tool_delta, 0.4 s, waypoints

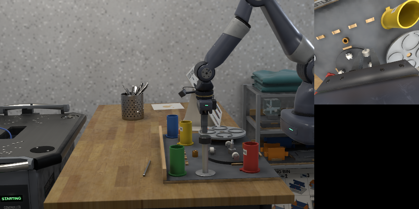R 170 430 1738, -1 100 6, -2 -6 100, 23. Base. Camera 534, -1 19 98, 100 3 0

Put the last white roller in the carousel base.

R354433494506499500497
